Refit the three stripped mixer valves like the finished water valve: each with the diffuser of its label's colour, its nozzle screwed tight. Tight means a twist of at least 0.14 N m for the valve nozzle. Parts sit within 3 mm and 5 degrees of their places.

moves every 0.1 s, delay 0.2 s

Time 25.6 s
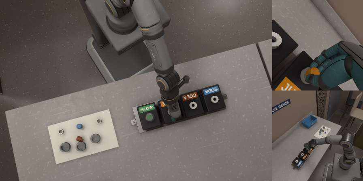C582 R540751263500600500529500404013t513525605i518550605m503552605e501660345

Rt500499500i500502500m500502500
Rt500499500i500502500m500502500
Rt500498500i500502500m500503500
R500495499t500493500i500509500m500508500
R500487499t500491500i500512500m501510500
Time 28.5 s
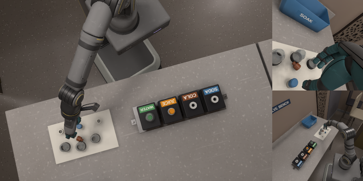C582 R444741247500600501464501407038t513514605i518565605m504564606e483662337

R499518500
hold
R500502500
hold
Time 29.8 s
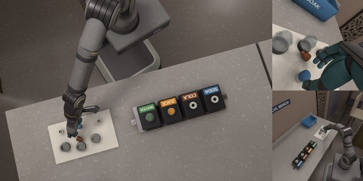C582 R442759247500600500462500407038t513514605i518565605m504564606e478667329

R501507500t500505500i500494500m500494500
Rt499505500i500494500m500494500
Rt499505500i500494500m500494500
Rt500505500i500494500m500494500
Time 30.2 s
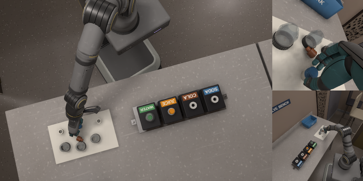C582 R442764247500600500462500407026t513520605i518559606m504558606e476669328

Rt500505500i500494500m500494500
Rt500500499i500494500m500499499
Rt500504499i500498499m500498499
Rt501509497i499496498m500497498
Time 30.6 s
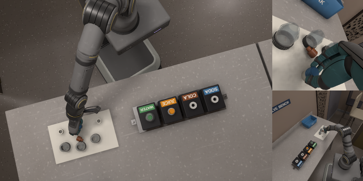C582 R442764247500600500462500407016t513523605i518553606m504552606e476669328

Rt501513497i499495498
Rt501510498i499496499
R500500499i500495498
Rt500508498m500496498
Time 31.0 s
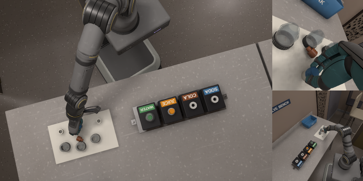C582 R442764247500600500462500407015t513524604i518552605m503551606e476669328

hold
R500495500
R500487500
R501476500
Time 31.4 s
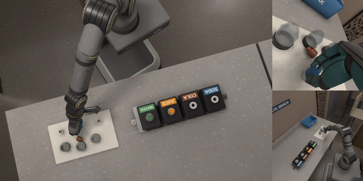C582 R442764247500600500462500407015t513524605i518552605m503551605e476669327

R502467500
R505458501500499500500
R511450502500497500500
R522449504500495500500
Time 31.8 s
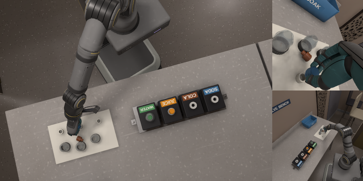C582 R442756247500600500462500407015t513524605i518552605m503551605e479666330

R534454506500494500500t500510497
R545466508500493500500t500511497i499494498
R553478510501493500500t501512497i499493498
R558488511501493500500m501496499
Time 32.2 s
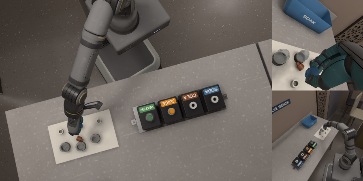C582 R449738248500600499467499405015t513524605i518552605m503551605e484660340

R560495511501493500500
R560498511500493500500
R560499511500493500500
R560500511500493499500
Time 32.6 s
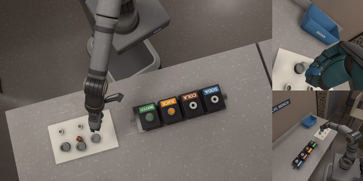C582 R470732252499600500476500403014t513525604i518552605m504552606e488657350

R561500512500493499500
R561500512501493500500
R560500511500492500500
R560501511501493500500
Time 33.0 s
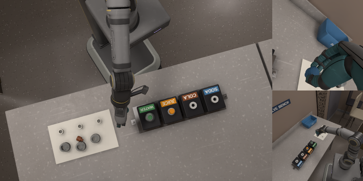C582 R493732257500600499485499401014t513525605i518552605m504552606e489656356

R560500511500493499500
R560500512500493499500
R560500512500492499500
R560500511500493500500
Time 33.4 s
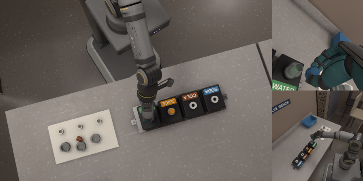C582 R516732261499600500494500400014t513525605i518552605m504552606e491656357

R560500511500493500500
R560500511500493500500
R560500511500493499500
R560500511500493499500
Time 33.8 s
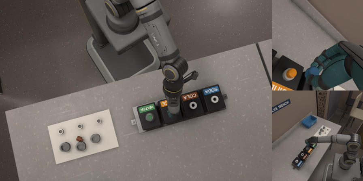C582 R539732266499600499504499400014t513525605i518552605m504552606e496657354

R560500512500493499500
R559501511500493500500
R557504511500494500500
R550510509500495500500
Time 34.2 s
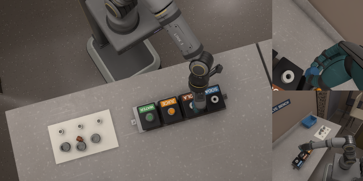C582 R562732270500600500513500401014t513525605i518552605m504552606e504659350

R540517508
R526522505
R513522502
R504516500
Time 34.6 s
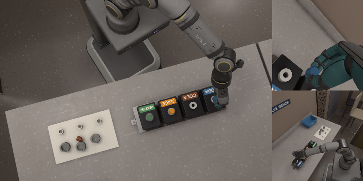C582 R581736274499600500519500402014t513525605i518552605m504552606e515665345

R500509500t500508498i500495499
hold
R499500499
hold
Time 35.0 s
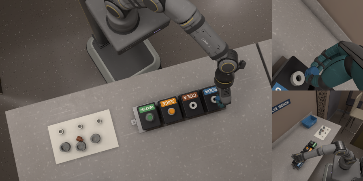C582 R585742275499600500519500402015t513525605i518552605m504552606e518667344

R500500499
R500503500
R500507500
R500510500
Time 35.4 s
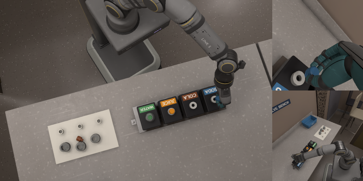C582 R585742275500600500519500402015t513525605i518552606m504552606e518667344

R500511500
R500510500
R499509500
R499508499
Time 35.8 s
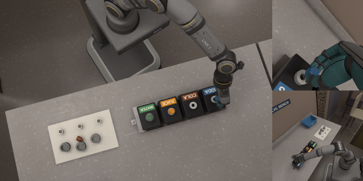C582 R585746275500600500519500402015t513525605i518552606m504552606e520668344

R499507499
R500506499
R500504500
hold
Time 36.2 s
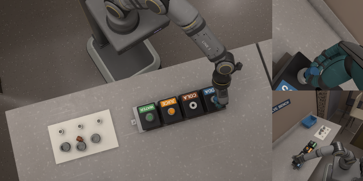C582 R585749275499600500519500402015t513525605i518552606m504552606e521669343

hold
R499500499
hold
hold
R499502500t501512496i499492497m500495498
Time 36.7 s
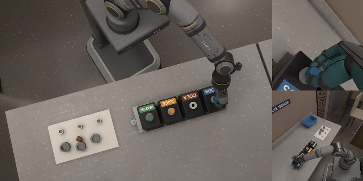C582 R585750275500600499519500402015t513525605i518552606m504552606e521669343

R500504500t501515495i499490496m500494497
R500506500t501516495
R499506499m500494498
R499507499t502518494i499490496m500494498
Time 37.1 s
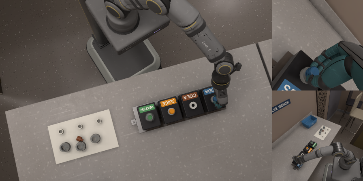C582 R585751275500600499519500402014t512525604i518551605m504551605e521669343

R499509499t502520493i499488496m500493498
Rt503522492i499487495m500493497
hold
R499504499
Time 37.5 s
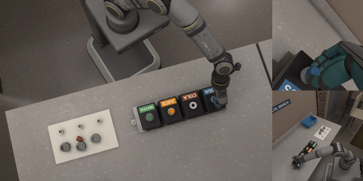C582 R585752275500600499520499402013t512525604i517551605m503551605e522670343

R499501499
R499498499
R499496499
R499496499
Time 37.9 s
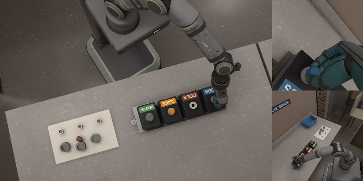C582 R585752275500600499520499402013t512525604i517551605m503551605e522670343

R499496499t502520493i500488496m501494498
Rt502522492i500487495m501493497
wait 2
R500498499t501511497i499493498m500496499
Rt500499500i499500500m499500500
Ri500501500m500501500
Rt500499500i500502500m500502500
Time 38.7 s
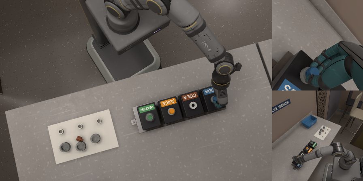C582 R585751275500600500519500402014t512524605i518551605m503551606e521669343

Rt500499500i500502500m501503500
R499498500t500498500i500503500m500503500
R499491500t501493499i500508500m500509499
R499482500t501488499i500513500m500514499
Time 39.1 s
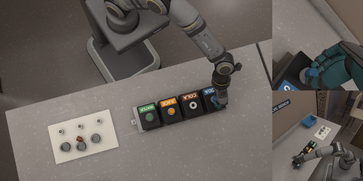C582 R586751275500600499519499402019t512522605i518554605m503554606e521669343

R497470499t501486500i500516500m500516500
R492463497t500490500
R479462493
R464467488
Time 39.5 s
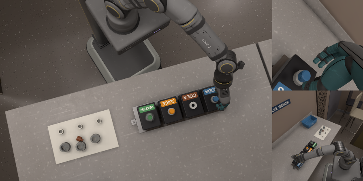C582 R585743275500600499519499402046t513510604i518568605m503569605e519668344

R450479484
R443490482
R440497481
R440499480
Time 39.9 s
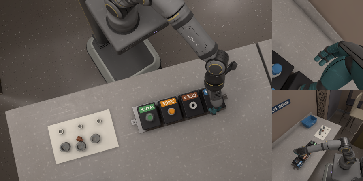C582 R571732271500600499520499402053t513506604i518572605m503572606e510662347

R440500480
R440500480500501500500
R440500481
R440500481
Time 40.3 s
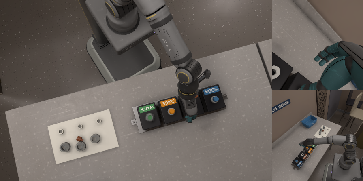C582 R548732263500600499520499402053t513506604i518572605m503572606e500658350

R439500481
R440500480
R440500480
R440500480
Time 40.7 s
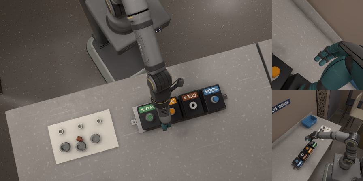C582 R525732256500600499519499402053t513506604i518572605m503572606e494657351

R440500481
R440500481
R440500481500501500500
R440500481
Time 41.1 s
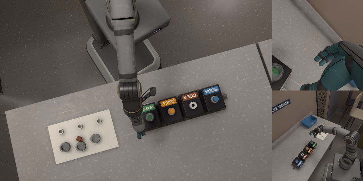C582 R503732249500600499519499402053t513506604i518572605m503572606e490658348

R440499480
R440500480
R440500481
R440500481
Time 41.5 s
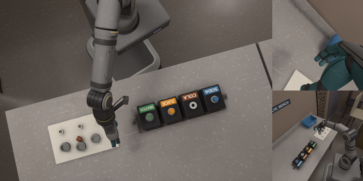C582 R480732242501600500518500402053t513506604i518572605m503572606e485660341

R441500481
R441500481
R441501481500501500500
R441504481
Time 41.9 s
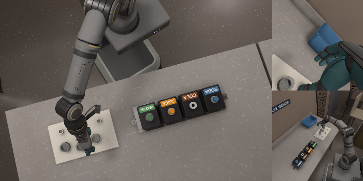C582 R457732234501600500518500402053t513506604i518572605m503572606e478666332

R445513482
R450523484
R464532488
R478535493
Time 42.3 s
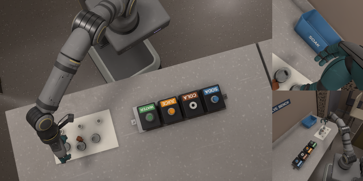C582 R435735227501600500517500402053t513506604i518572605m503572606e467677322

R490531496
R496524498
R499513499
R501505500
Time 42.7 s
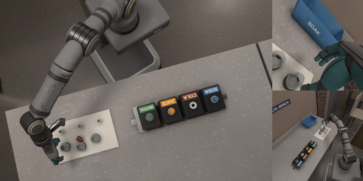C582 R427747225501600500517500401053t513506604i518572605m503572606e460688316

hold
hold
hold
hold
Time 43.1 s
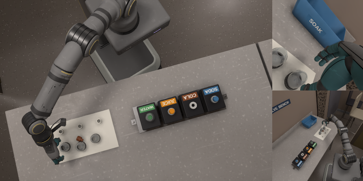C582 R427750225501600500517500401053t513506604i518572605m503572606e459689316

hold
R501500500
hold
hold
R501499500
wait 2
R501506500
R501513500
R501520501
R500524501
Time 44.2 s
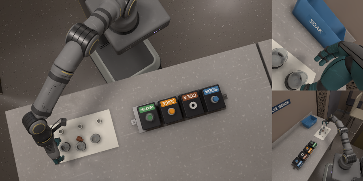C582 R427750225501600500517500401053t513506604i518572605m503572606e460689316

R500525500
R500523500t500504500i500497500m501497499
R501518500t500506500i500495500m501495499
R501514500t500506500i500495500m500495500
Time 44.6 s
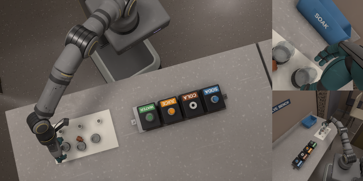C582 R427759225501600500517500401053t513506604i518572605m503572606e458691315

Rt500505500i500495500m500495500
Rt500504500i500495500m500495500
R500500500t500504500i500495500m500495500
Rt500504500i500495500m500495500
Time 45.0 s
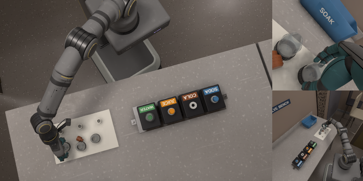C582 R427764225501600500517500401042t513512604i518566605m503566605e458693314

Rt500504500i500495500m500495500
Rt500501500i500495500m500495500
Ri500499500m500499500
Rt500507499i500497499m500499499
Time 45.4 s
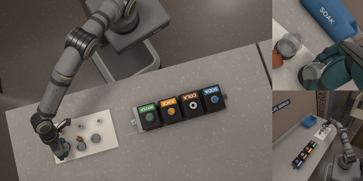C582 R427764225501600500517500401033t513515604i518561605m504561605e458693314

Rt501514498i500494499m500498499
Rt501515497i500493498m500497499
Rt501514497i500491498m500494499
hold
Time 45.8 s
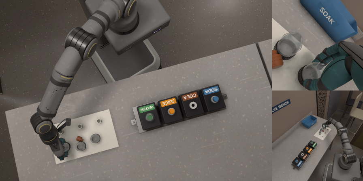C582 R427764225501600500517500401031t513517604i518560605m503561605e458693314

Rt500509499i499493499m500495499
R501495500
R501487500
R501476500
R501465500500499500500
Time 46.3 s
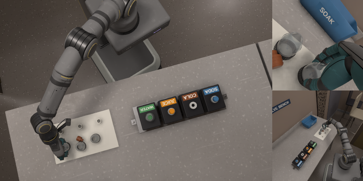C582 R427764225501600500517500401031t513517605i518559605m503560605e458693315

R504456501500495500500
R509448503500490500500
R517448505500486500500
R526454508500482500500t501511498
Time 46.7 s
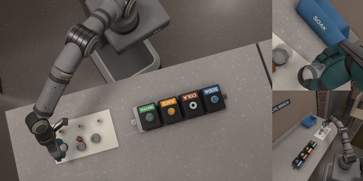C582 R428752225501600500519500402031t513516605i518559606m503560605e459689316

R536464511501480500500t501513497i500493498
R543474514501479500500t501514497i500492498m501495499
R547484515500479500500t501515497
R549492515500479500500i499491498m501494498
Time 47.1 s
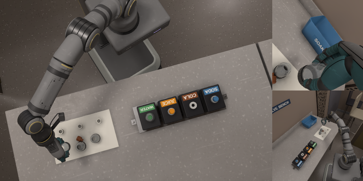C582 R436735228500600500540500408030t513517605i518559605m503560605e461683319

R550497516500479500500
R551499516501479500500
R551500516501480499500
R551500515501480499500
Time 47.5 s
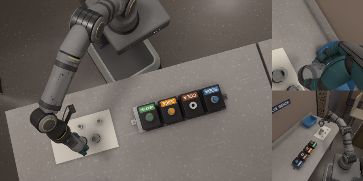C582 R454731234500600499563500422030t513517605i518559605m504560605e466675324

R549500516500480500500
R550500516500479500500t500512498i500493499m500496499
R550500516500479500500t500511498i500494499
R550499515501479500500t500510498
